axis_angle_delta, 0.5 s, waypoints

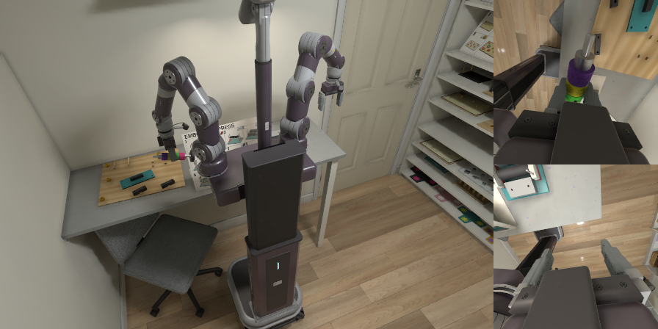R 229 -471 330, 0 0 -100, 0 -100 0, 94. L 263 331 238, 0 0 -100, 100 -1 0, 35. Base. Camera -895 336 1094, 73 -23 -65, -34 -94 -5

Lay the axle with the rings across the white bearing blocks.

right position: 0.1 0.0 0.0
left position: 0.1 0.0 0.1; rotation: -0.95 0.31 0.05 0.1; gripper: 2.5
base: -0.1 -1.1 0.0
